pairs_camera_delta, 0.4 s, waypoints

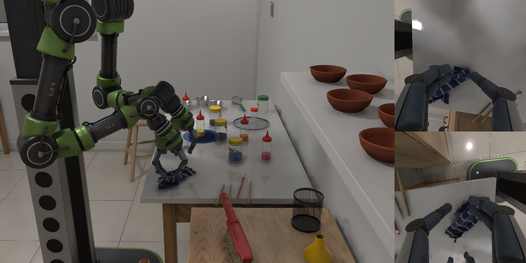R -91 136 1395, 1 93 37, -100 -2 8, 30, tips 0 -24 145, 12 23 146, -12 23 146. L -55 71 1568, 1 93 37, 99 -5 12, 36, tips 0 27 146, 12 -26 147, -12 -26 147. Base. Camera 728, -1 -93 -37

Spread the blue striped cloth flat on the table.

R: position x=+0 y=+0 z=+0 grip=+1 thumb thumb_x=+0 thumb_y=+0 thumb_z=+0 index index_x=+0 index_y=+0 index_z=+0 middle middle_x=+0 middle_y=+0 middle_z=+0 | L: position x=+4 y=+23 z=-12 rotation rx=+0.6 ry=+19.4 rz=+7.5 grip=-1 thumb thumb_x=+0 thumb_y=-1 thumb_z=+0 index index_x=+0 index_y=+0 index_z=+0 middle middle_x=+0 middle_y=+1 middle_z=+0 | base forward=+0 left=+0 turn_left=+0.0
